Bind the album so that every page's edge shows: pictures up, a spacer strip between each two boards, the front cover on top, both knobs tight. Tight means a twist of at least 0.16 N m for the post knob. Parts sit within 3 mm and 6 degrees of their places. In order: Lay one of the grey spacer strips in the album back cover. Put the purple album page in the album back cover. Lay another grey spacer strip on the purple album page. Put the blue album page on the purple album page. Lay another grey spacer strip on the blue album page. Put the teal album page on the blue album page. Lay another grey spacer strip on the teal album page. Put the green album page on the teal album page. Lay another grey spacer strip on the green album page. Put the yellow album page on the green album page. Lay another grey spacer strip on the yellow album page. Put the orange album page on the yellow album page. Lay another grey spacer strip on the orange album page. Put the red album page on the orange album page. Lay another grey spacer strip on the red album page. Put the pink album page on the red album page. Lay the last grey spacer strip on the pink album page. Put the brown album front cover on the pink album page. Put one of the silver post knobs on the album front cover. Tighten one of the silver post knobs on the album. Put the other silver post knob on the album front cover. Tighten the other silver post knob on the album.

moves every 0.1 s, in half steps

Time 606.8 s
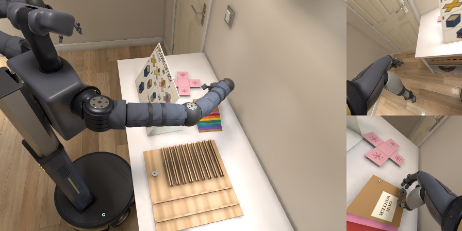C551 R572734473500600500491500600040t515520625i524574625m506574625r490540566l479540559e527671390 L377678523500600500433500426096t515512623i521394624m504394625r487393622l472396602e287633472

R502500499500462500500
R500500500500466500500
R498500501500478500500
hold
hold
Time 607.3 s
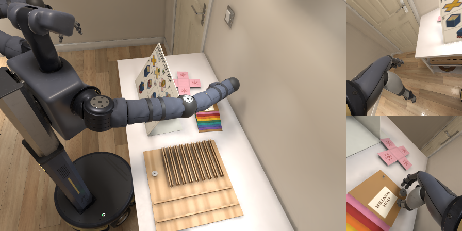C551 R572734473500600500468500595040t515520625i524574625m506574625r490540566l479540559e524673401 L377678523500600500433500426096t515512623i521394624m504394625r487393622l472396602e287633472

hold
hold
hold
Rt500505500i499497501m500496500
Rt500506500i499496501m500495500
Rt500506500i500495500m500495500
